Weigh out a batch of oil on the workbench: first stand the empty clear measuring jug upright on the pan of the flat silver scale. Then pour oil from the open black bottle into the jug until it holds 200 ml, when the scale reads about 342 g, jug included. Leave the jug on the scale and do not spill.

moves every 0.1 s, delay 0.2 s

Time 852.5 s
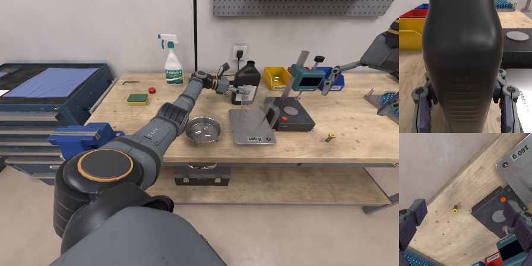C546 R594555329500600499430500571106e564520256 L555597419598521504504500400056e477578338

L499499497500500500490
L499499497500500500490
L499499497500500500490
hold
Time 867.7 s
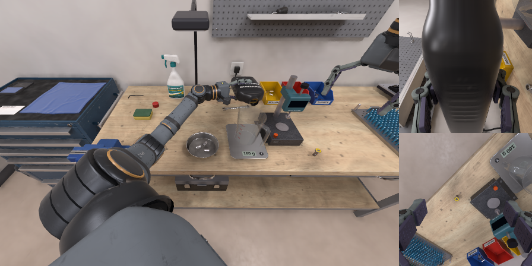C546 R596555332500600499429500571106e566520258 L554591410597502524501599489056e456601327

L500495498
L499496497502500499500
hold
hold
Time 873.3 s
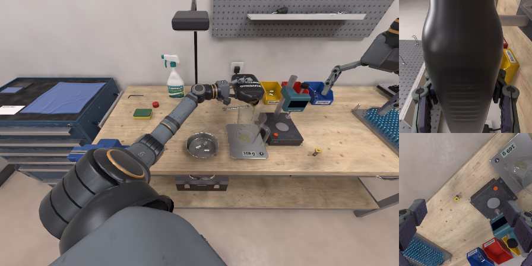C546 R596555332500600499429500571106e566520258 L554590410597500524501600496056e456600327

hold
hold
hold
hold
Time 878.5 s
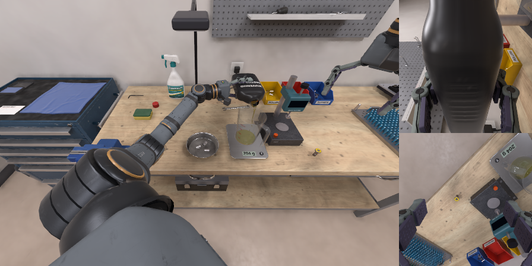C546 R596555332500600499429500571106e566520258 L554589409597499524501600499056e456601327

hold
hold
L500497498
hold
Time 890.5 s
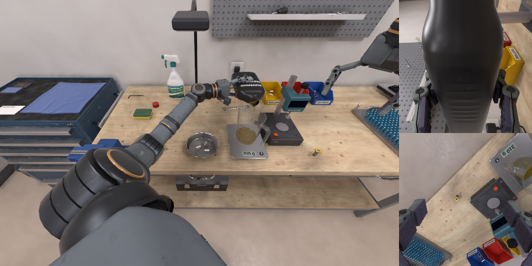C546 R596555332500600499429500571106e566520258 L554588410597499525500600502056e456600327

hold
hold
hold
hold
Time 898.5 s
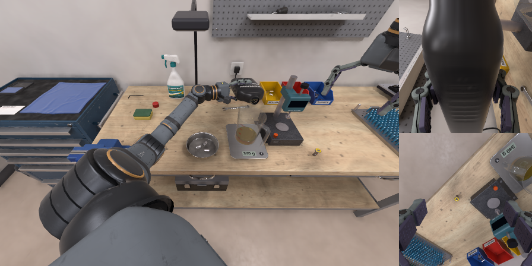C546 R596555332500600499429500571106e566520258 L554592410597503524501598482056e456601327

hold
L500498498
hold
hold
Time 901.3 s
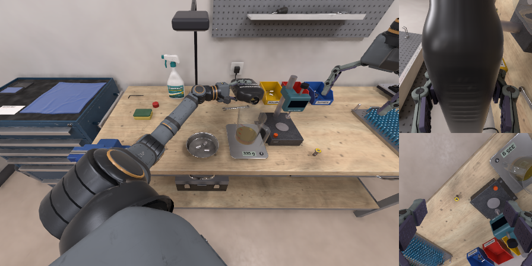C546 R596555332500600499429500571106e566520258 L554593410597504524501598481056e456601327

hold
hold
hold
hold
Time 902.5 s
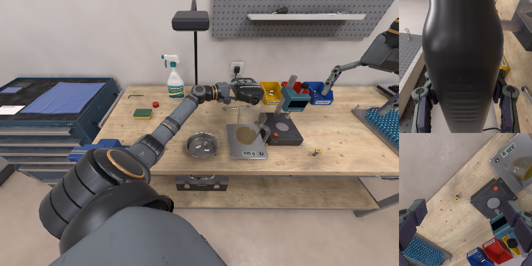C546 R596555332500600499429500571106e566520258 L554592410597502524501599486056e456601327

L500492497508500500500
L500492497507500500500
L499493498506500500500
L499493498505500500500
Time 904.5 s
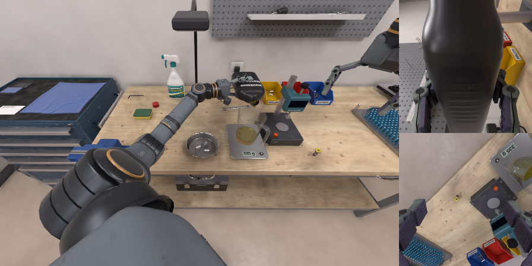C546 R596555332500600499429500571106e566520258 L554588410597499524501600502056e456600327

hold
hold
hold
hold
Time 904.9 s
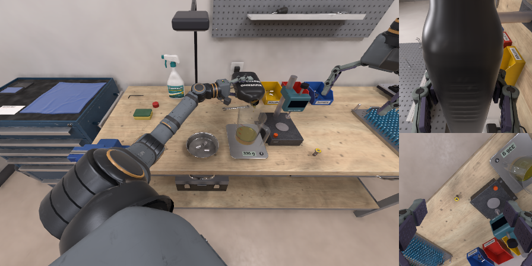C546 R596555332500600499429500571106e566520258 L554588410597499524501600502056e456600327

hold
hold
hold
hold
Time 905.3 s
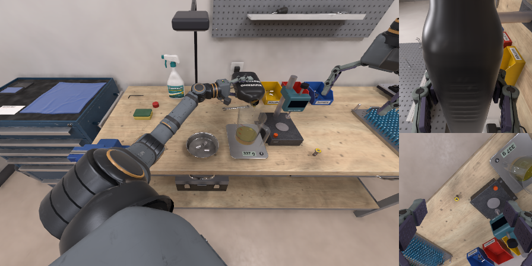C546 R596555332500600499429500571106e566520258 L554588410597499524501600502056e456600327

hold
hold
hold
hold
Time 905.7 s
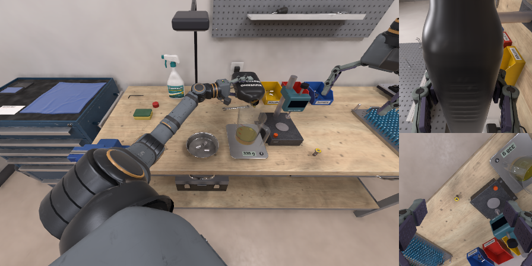C546 R596555332500600499429500571106e566520258 L554588410597499524501600502056e456600327

hold
hold
hold
hold
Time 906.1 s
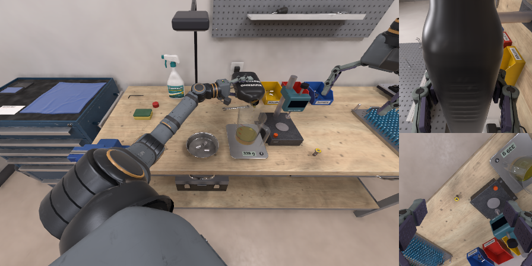C546 R596555332500600499429500571106e566520258 L554588410597499524501600502056e456600327

hold
hold
hold
hold
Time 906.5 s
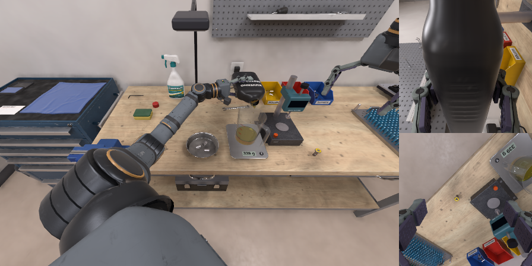C546 R596555332500600499429500571106e566520258 L554588410597499524501600502056e456600327

hold
L500500498498500500500
L500503498495500500500
L500505499492500500500
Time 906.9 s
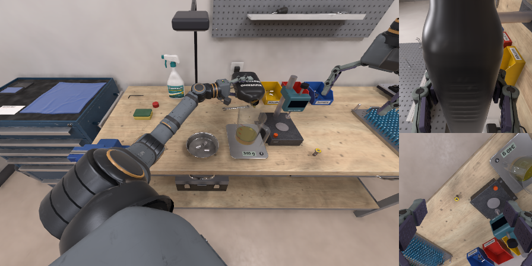C546 R596555332500600499429500571106e566520258 L554588410597499524501600502056e456600327

L499505499492500499500
L499504499493500499500
L499503499494500500500
L499501498496500500500
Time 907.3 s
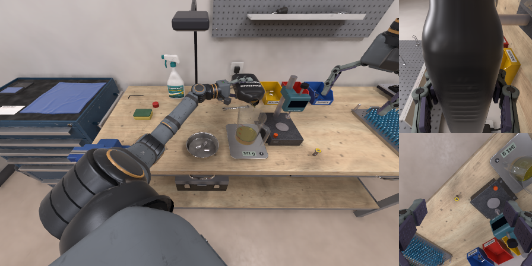C546 R596555332500600499429500571106e566520258 L554590410597500524501600494056e456601327

hold
hold
L500498498
hold
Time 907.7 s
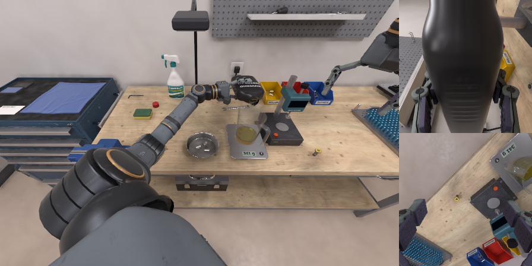C546 R596555332500600499429500571106e566520258 L554591410597501524501600490056e456601327

hold
hold
hold
hold
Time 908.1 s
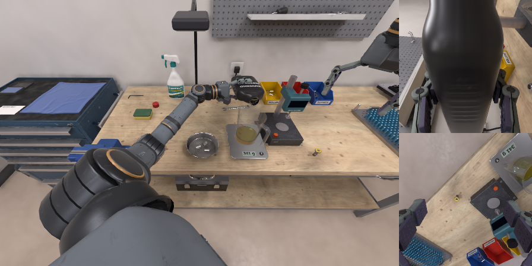C546 R596555332500600499429500571106e566520258 L554591410597501524501600490056e457601327

hold
hold
hold
hold
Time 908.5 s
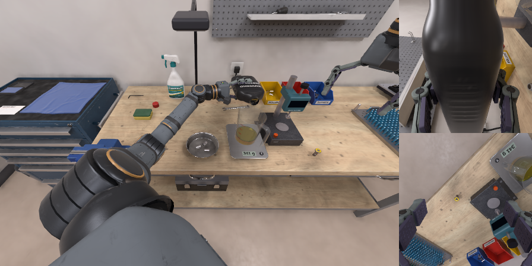C546 R596555332500600499429500571106e566520258 L554591410597501524501600490056e457601327

hold
hold
hold
hold
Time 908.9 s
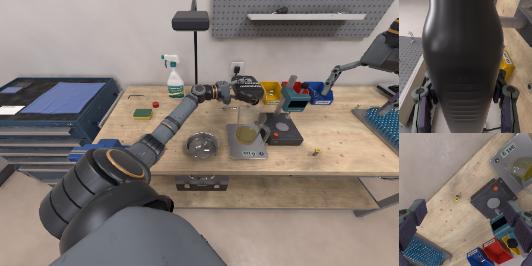C546 R596555332500600499429500571106e566520258 L554591410597501524501600490056e457601327

hold
hold
hold
hold
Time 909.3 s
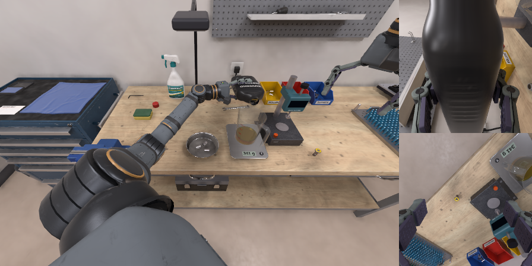C546 R596555332500600499429500571106e566520258 L554591410597501524501600490056e457601327

hold
hold
hold
hold
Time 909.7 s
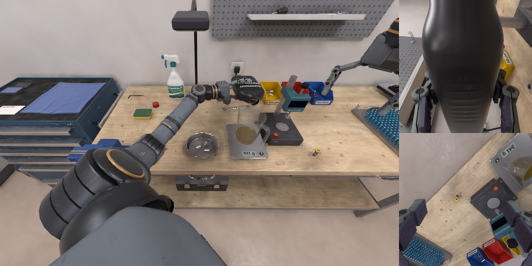C546 R596555332500600499429500571106e566520258 L554591410597501524501600490056e457601327

hold
hold
hold
hold
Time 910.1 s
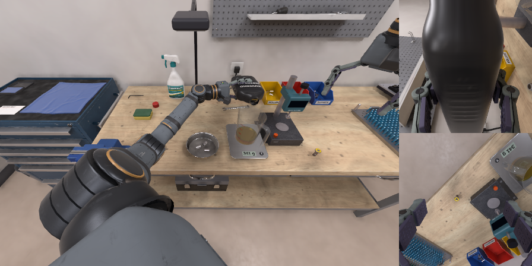C546 R596555332500600499429500571106e566520258 L554591410597501524501600490056e457601327

hold
hold
L499498498499500500500
L499499498498500500500
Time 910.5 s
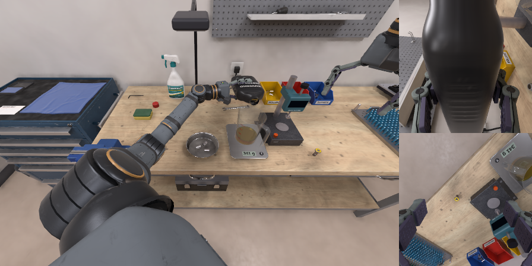C546 R596555332500600499429500571106e566520258 L554591410597501524501600490056e457601327

L499500498497500500500
L499501498495500500500
L499503498494500500500
L499503498493500499500
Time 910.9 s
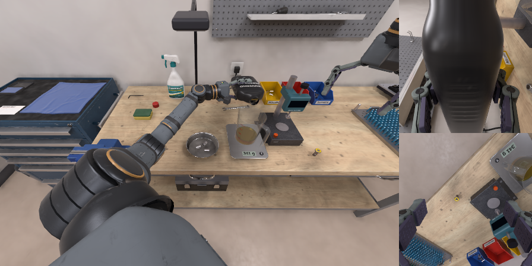C546 R596555332500600499429500571106e566520258 L554591410597502524501599488056e457600327

L500504497493500499500
L500504497492500499500
L500504497491500500500
L500504497490500500500
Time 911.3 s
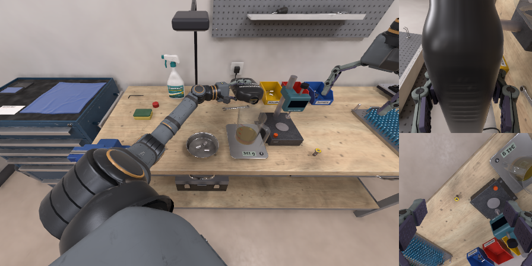C546 R596555332500600499429500571106e566520258 L554593410597503524502598480056e457601327

L500504496489500500500
L500505496489500500500
L499505496489500500500
L499505497488500499500
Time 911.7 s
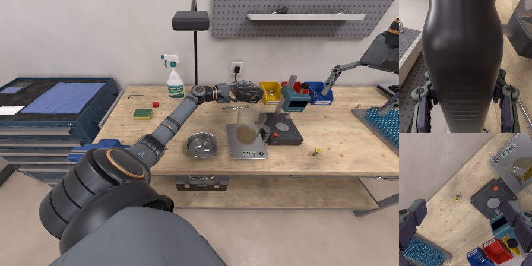C546 R596555332500600499429500571106e566520258 L554595410597506523502595470056e457601327

L499505497487500499500
L500504496487500499500
L500504495487500500500
L500503495487500500500
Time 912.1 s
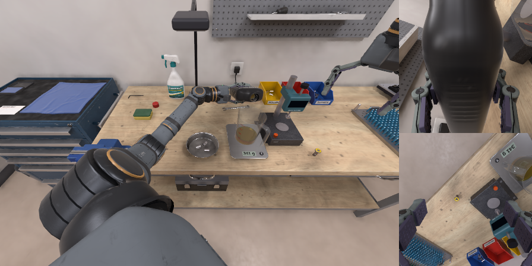C546 R596555332500600499429500571106e566520258 L554597410597508522502590457056e457601327

L499503495486500500500
L499502495485500499500
L499502495485500499500
L500501494485500499500
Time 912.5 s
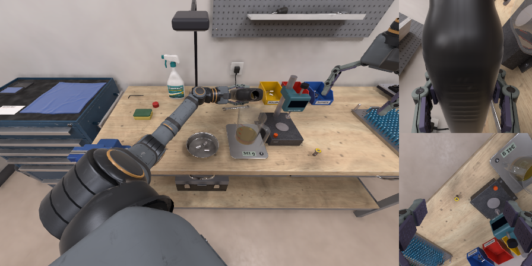C546 R596555332500600499429500571106e566520258 L554599409597511521502583444056e457601327

L500500495485500500500
L500499496485500500500
L500497498485500500500
L500497500485500499500
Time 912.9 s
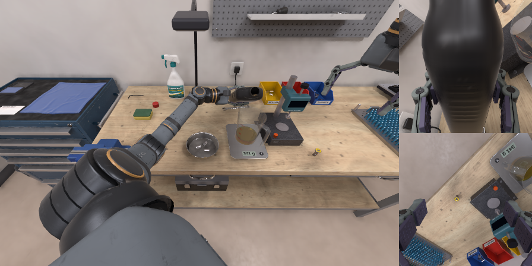C546 R596555332500600499429500571106e566520258 L554600408597514519503573431056e457601327

L500495502485500499500
L500494503485500499500
L501493505485500500500
L501493507485499500500
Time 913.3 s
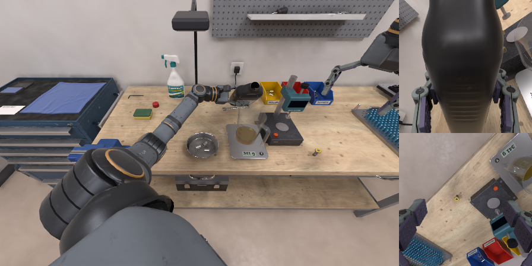C546 R596555332500600499429500571106e566520258 L554600408597516516503560420056e459599328

L501493509485499500500
L501493509486499500500
L501494509486500499500
L501494508486500499500
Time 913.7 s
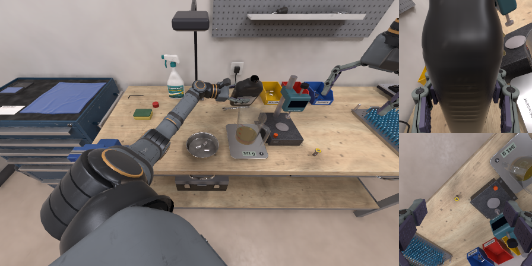C546 R596555332500600499429500571106e566520258 L554598411597519514504546411056e463596331

L501496507487500499500
L501496507487499500500
L501498507488499500500
L501497507488499500500
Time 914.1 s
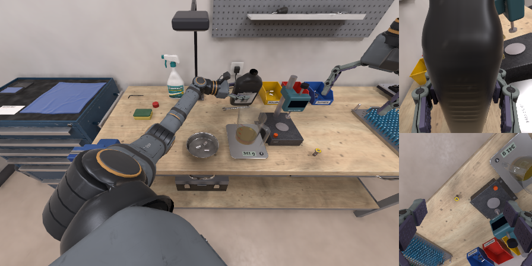C546 R596555332500600499429500571106e566520258 L555598414598519510504532405056e467593333

L501497506488500500500
L501497505489500500500
L501497505490500500500
L501497504491500500500
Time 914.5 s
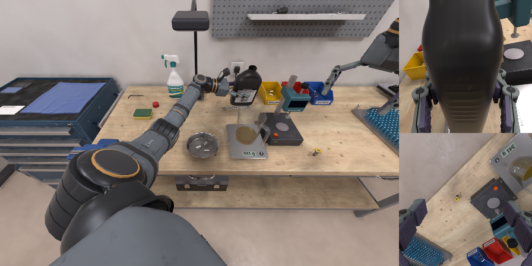C546 R596555332500600499429500571106e566520258 L555597417597521508504519402056e471588336

L500496504491500499500
L500496503492500499500
L500497503493500500500
L500497503494499500500
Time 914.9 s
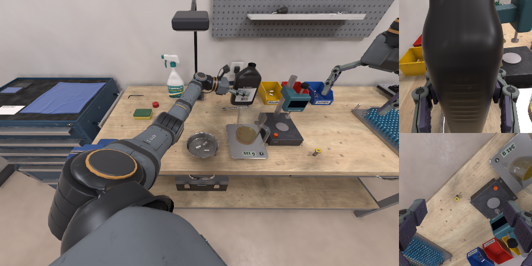C546 R596555332500600499429500571106e566520258 L555597419598521506504509400056e475584338

L500498502494500500500
L500498500495500500500
L500497498
hold
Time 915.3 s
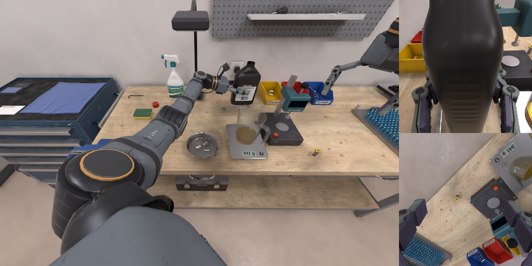C546 R595555332500600499429500571106e566520258 L555597422598521504504501400056e478578340

hold
L499497496
hold
hold
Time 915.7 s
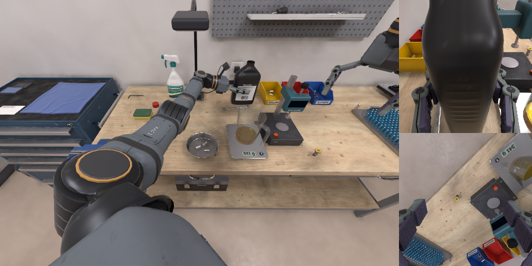C546 R595555332500600499429500571106e566520258 L556597422598521504504500400056e479576341

hold
hold
hold
R499502495e501505500 L499499496
